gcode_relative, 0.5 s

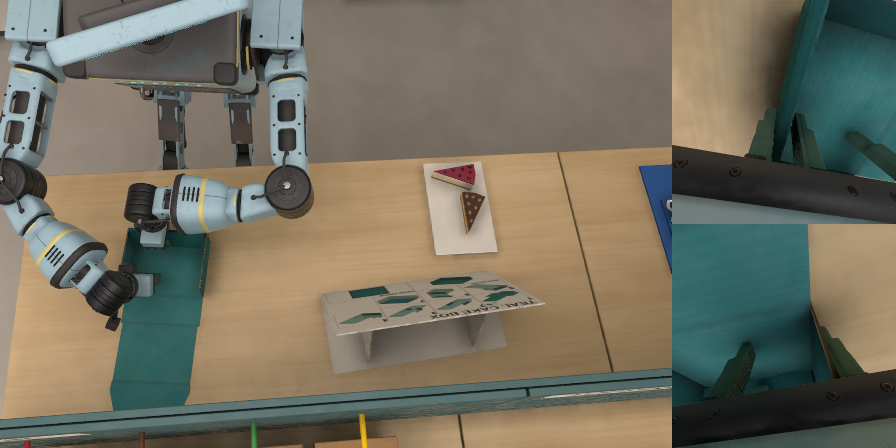R 523 -72 758, -42 -1 -91, 1 -100 1, 69. L 427 -20 774, -1 0 -100, 100 -1 -1, 19. Base. Camera 904 338 2090, -37 4 -93, -2 100 5

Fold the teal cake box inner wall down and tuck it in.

T1 G91 G1 X0.0 Y0.0 Z0.0 A0.0 B0.0 C0.0 S69.7
T2 G91 G1 X-1.8 Y-1.2 Z-0.2 A-0.2 B-0.2 C-0.1 S8.1
